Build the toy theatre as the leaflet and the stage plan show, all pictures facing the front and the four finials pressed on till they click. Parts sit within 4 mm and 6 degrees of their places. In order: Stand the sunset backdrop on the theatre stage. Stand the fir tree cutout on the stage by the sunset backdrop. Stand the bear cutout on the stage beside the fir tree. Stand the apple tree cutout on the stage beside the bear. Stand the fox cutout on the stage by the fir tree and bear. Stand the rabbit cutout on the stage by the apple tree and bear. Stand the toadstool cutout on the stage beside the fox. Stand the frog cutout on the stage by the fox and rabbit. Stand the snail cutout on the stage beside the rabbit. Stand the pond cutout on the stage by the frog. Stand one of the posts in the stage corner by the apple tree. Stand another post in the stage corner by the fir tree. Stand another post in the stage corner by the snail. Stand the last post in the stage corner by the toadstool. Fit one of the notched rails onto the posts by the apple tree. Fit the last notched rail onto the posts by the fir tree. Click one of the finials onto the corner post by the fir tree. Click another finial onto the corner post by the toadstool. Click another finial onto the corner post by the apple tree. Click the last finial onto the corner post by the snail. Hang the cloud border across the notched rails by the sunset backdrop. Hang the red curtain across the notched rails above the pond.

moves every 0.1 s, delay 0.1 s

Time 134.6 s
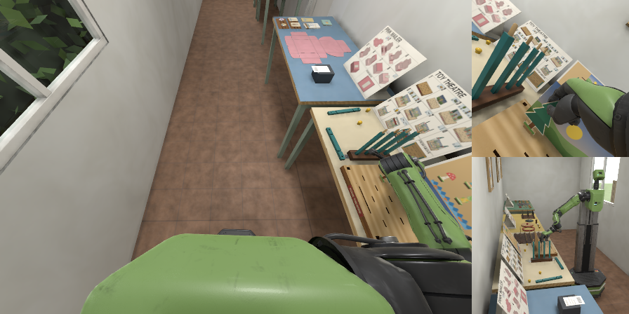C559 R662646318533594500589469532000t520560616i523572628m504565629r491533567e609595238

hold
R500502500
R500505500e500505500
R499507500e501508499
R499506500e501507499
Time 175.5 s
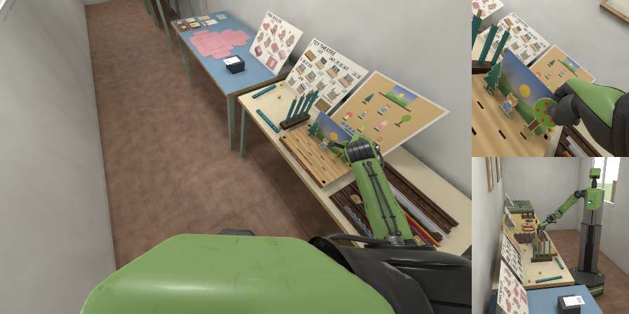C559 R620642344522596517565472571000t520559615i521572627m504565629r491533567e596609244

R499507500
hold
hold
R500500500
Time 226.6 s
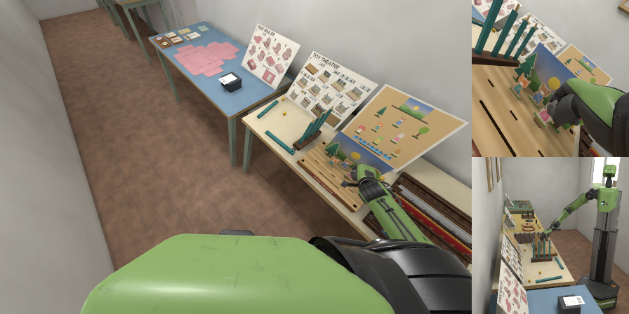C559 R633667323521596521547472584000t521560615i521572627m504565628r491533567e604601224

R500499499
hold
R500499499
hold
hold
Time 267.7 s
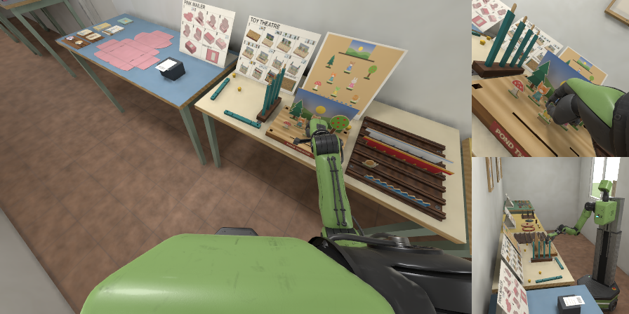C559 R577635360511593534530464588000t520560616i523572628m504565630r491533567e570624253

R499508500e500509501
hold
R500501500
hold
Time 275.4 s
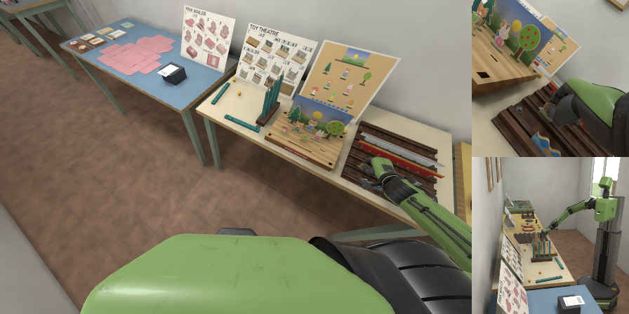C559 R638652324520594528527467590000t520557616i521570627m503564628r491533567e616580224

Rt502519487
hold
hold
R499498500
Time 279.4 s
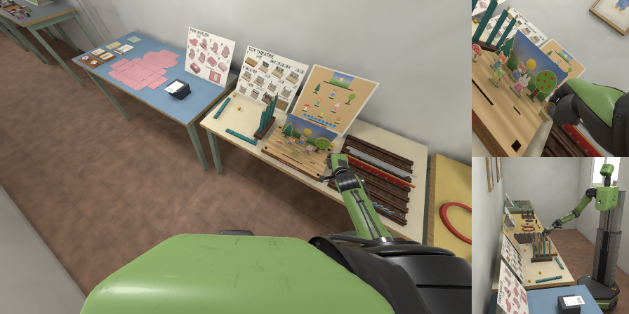C559 R609668340520592533524463590000t520559615i522572627m504565628r491533567e590615231

R476510512497498500500
R483506508
R490504504499499500500
R495502502
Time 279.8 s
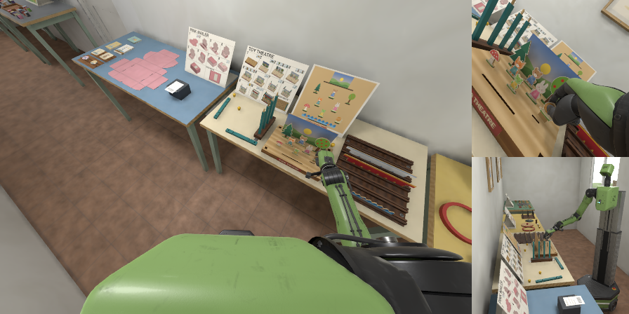C559 R600672345519593530522466591000t520559615i522572627m504565628r491533567e581621236

R496501501
R497500501499500500500
hold
hold
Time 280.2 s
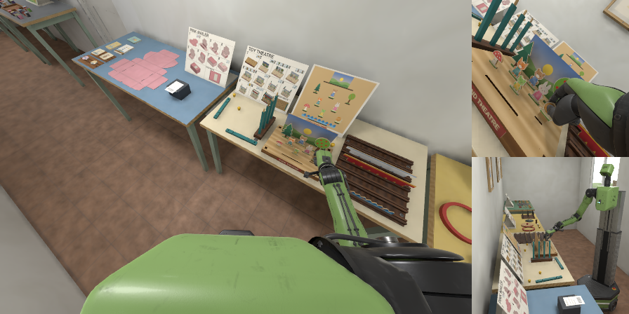C559 R598672346519594530522466592000t520559615i521572627m504565628r491533567e579622237

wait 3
R500500499
R501501499
hold
R500500500
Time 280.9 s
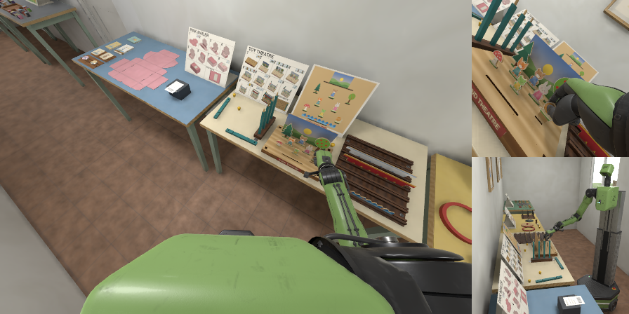C559 R599672346519594529522467592000t520559615i522572627m504565628r491533567e579622237

hold
hold
R500501500
R500504500e500504500
R500505500e500506500
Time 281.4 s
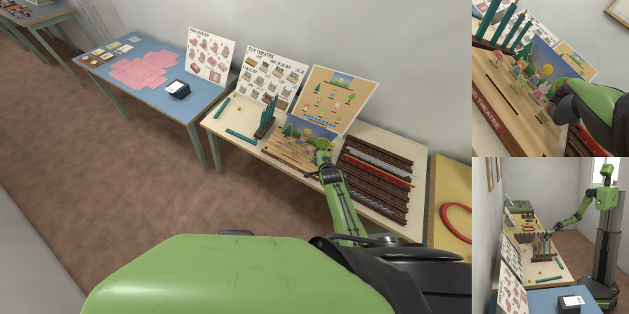C559 R599673346519594529522467592000t520559615i521572627m504565628r491533567e579622237

hold
R500500500
hold
hold
R500501500
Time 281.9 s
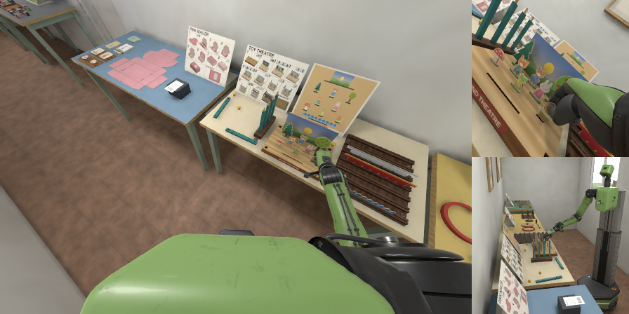C559 R599672346519594529522467592000t520559615i521572627m504565628r491533567e579622237

R500503500
R500505500e500506500
R499504500
R500502500
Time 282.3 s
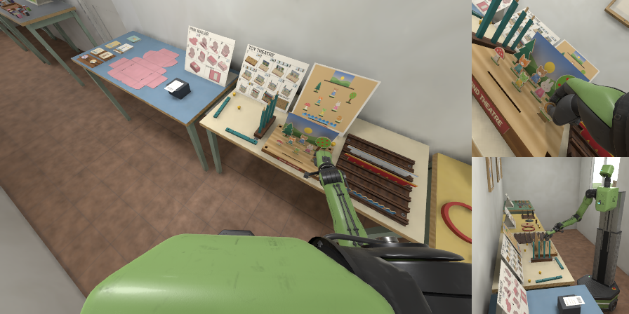C559 R599672346519593530522466592000t520560615i522572627m504565628r491533567e579621238

hold
hold
hold
R500501500
R500499500
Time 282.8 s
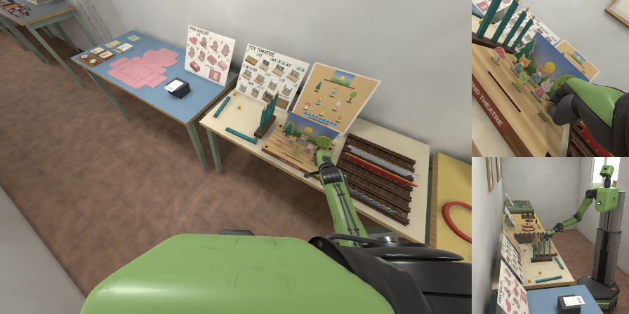C559 R599672346520593530522466592000t520560615i522572627m504565628r491533567e579622238

R500497500e500496500
R500498500
hold
hold
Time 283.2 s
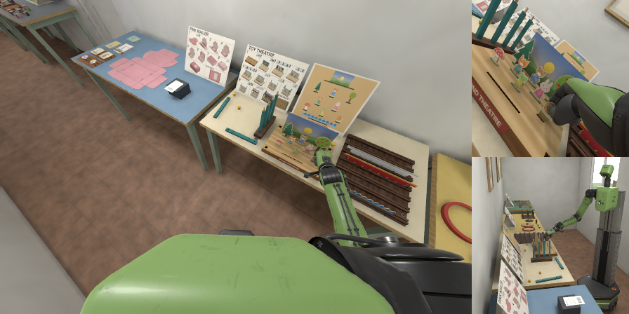C559 R599673346519594529522467592000t521560615i522572627m504565628r491533567e579622237

hold
R500500500501499499500
R499500499502498499500
R499501499502498499500
hold
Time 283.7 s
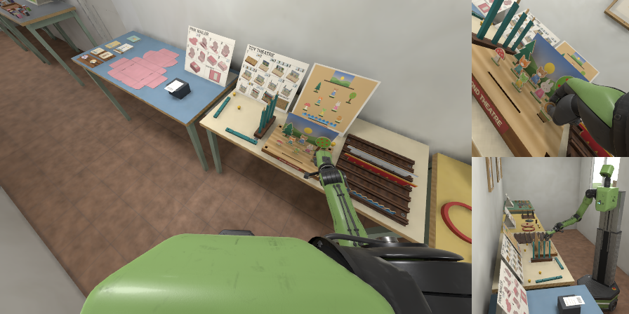C559 R599673345520593531520465592000t521560615i522572627m504565628r491533567e579622237

R500500500501499499500
hold
hold
hold
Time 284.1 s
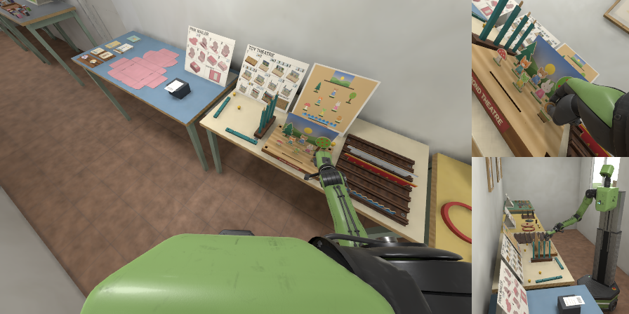C559 R599673345520592532518464592000t521560615i522572627m504565628r491533567e579622236

hold
R499502500
R499504500e500504500
hold
hold
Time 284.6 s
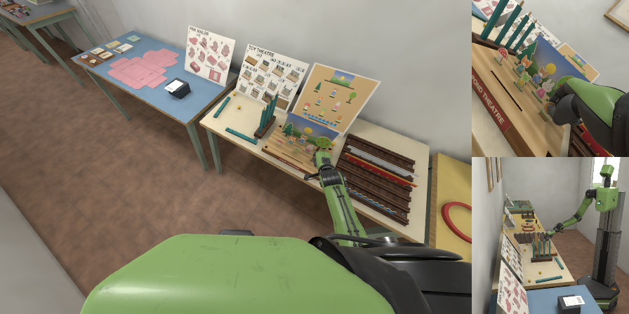C559 R598673345520592532518464592000t521560615i522572627m504565628r491533567e579622236

R500499500
hold
hold
R500501500
R500504500e500504500
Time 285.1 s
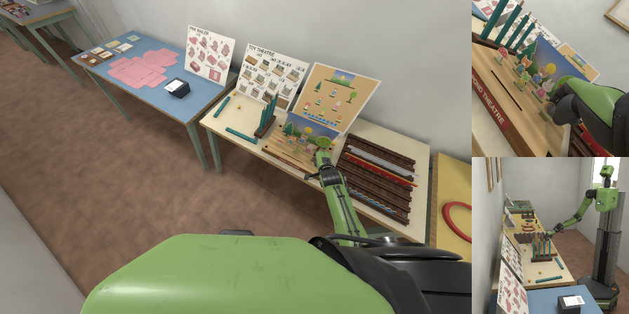C559 R598673345520592532518464592000t521560615i522572627m504565628r491533567e579622236

R500507500e500507500
R500507500e500507500
hold
R500500500
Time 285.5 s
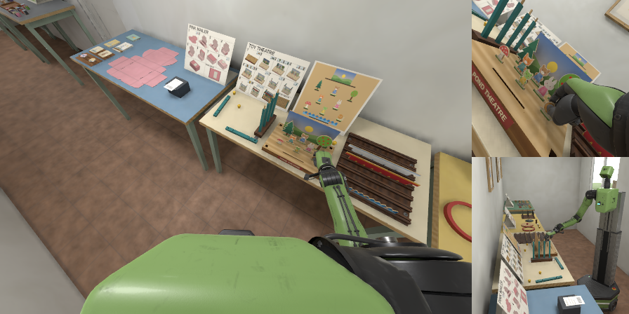C559 R598673345520592532518464591000t521560615i522572627m504565628r491533567e579622236

hold
hold
Rt496487507i500510500m500508500
Rt494478509i500511500m500507499
Rt492471511i500512500
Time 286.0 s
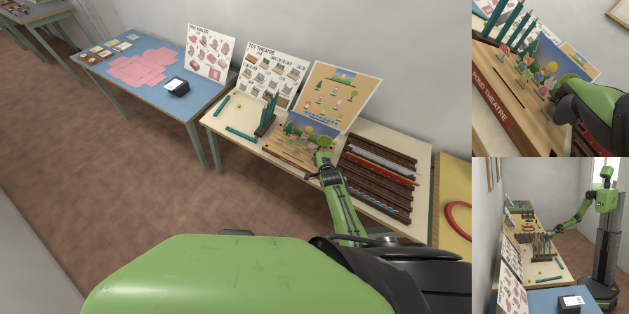C559 R599673346520592533518464591000t521560615i521573627m504566628r491533567e579622236

Rt496487504i500506499m500508499
Rt501505498i500500499m500507499
Rt503514495i500497499m500505499
Rt503512496
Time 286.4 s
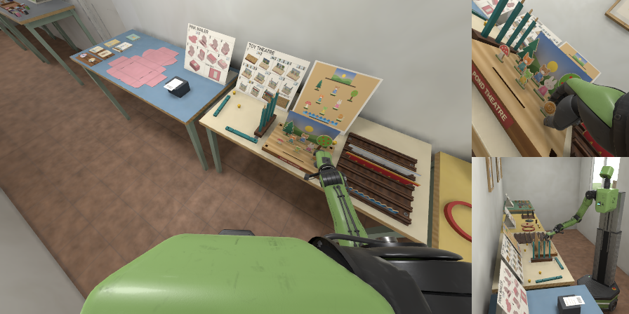C559 R599673345520592532518464591026t514539624i522584626m504576626r491533567e579622236

hold
hold
R500499500
R500495500e500495500
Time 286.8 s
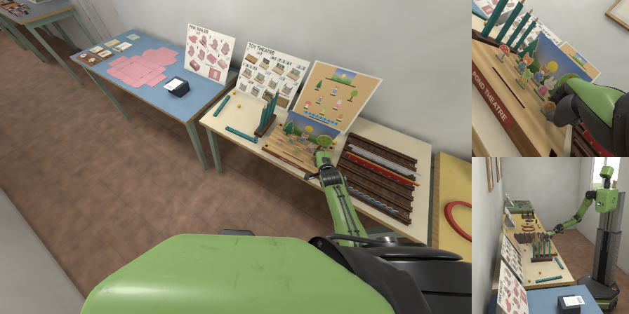C559 R599673346520592532518464591014t517550620i521581626m504577626r491533567e579622236

R500487500e500487500
R500479500e500480500
R499474500e501477499
R499473499e502477499
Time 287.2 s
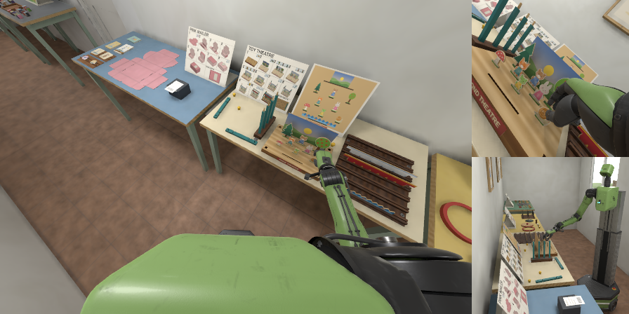C559 R599672346520592533518464591014t517550620i521581626m504577626r491533567e579623236

R500476500e501478499
R500479500e500479500
R500483500e498480501
R500490500e497484502
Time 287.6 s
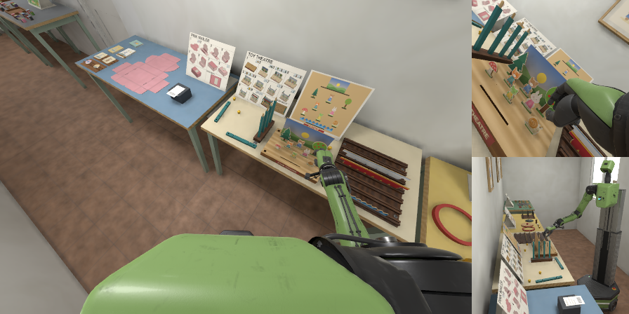C559 R599671345520592533518464591014t517551620i521581626m504577626r491533567e580623236

hold
hold
hold
R500499500
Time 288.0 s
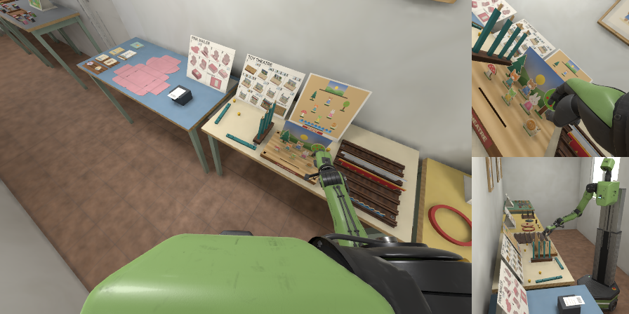C559 R599673346520592532518464591014t517551620i521581626m504577626r491533567e579622236

hold
R506502496
R516508490
R528514482501501500500
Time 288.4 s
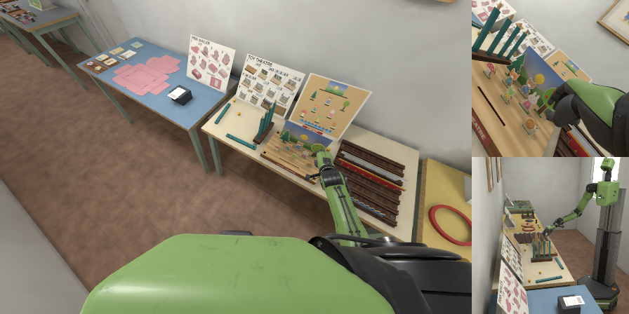C559 R600674344520592533518464591014t517551620i521581626m504577626r491533567e580622236

R538517474501501500500
R544517469501501500500
R544516467
R543514466501501501500
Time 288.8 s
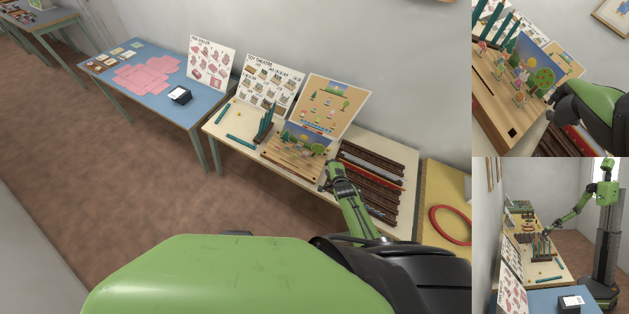C559 R616680334521592534519462591014t517551620i521581626m504577626r491533567e587617231

R543512465500502501500
R542510463500502502500
R541508462500502502500
R539506461499502502500
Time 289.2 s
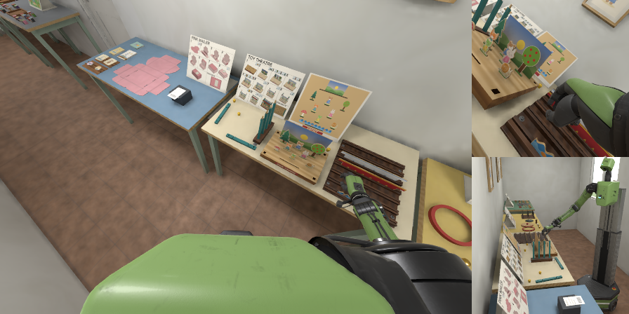C559 R633685318519592534522463590014t517551620i521581626m504577626r491533567e595610226

R538504460499502502500
R535502462499502502500
R530500467499502502500
R522499475499502502500
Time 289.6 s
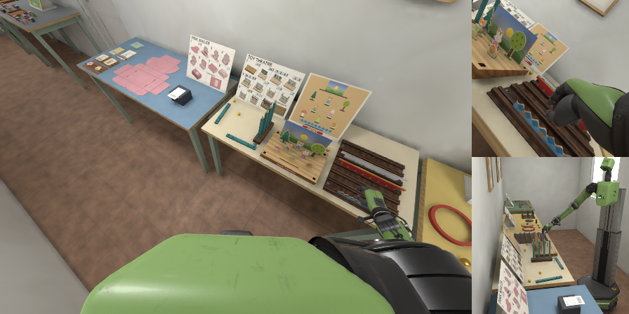C559 R648687302517593532526464590014t517551620i521581626m504577626r491533567e600604223

R515499483
R509500489
R505500493499501500500
R503500497
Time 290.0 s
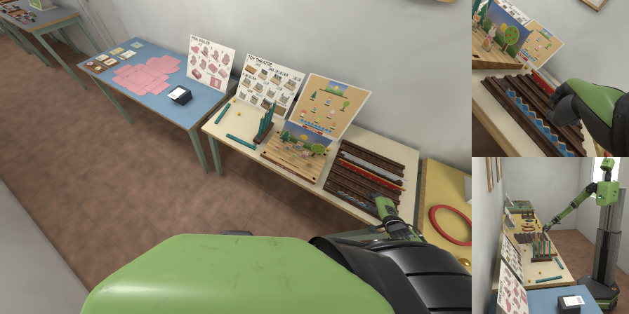C559 R654686295516594531527465590014t517551620i521581626m504577626r491533567e602602222

R502500498
hold
hold
hold
R500502500
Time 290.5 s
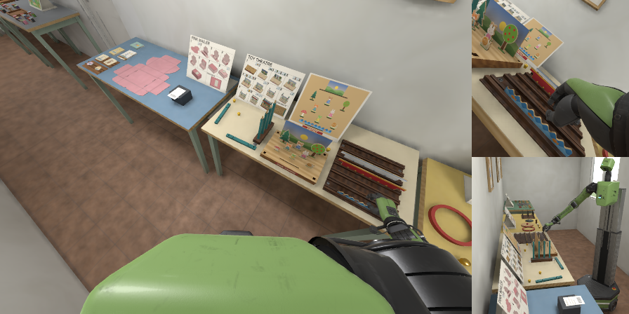C559 R655686294516594531528466590014t517551620i521581626m504577626r491533567e602602222

R500509500e500509500
R499518500e500518500
R500523500e500524500
R501522501e500523501
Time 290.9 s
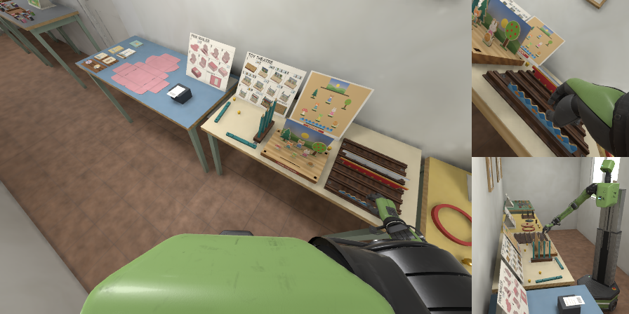C559 R655687294516594531528466590014t517551620i521581626m504577626r491533567e602601222

R500518501e501519500
R500509500e501510499
hold
hold
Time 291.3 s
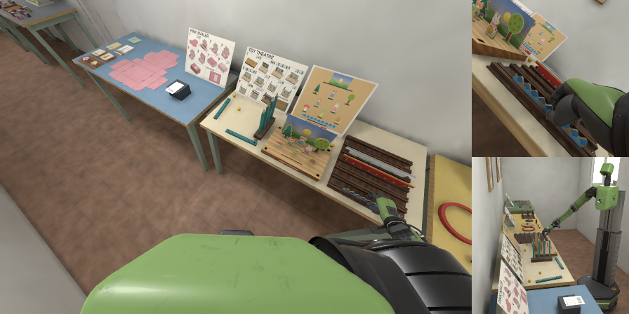C559 R655686294516594531528466590014t517551620i521581626m504577626r491533567e603601222

R499500500
hold
Rt502507496i500496500m500496500
Rt502509495i500492501m500494502
Ri500492501m500494502
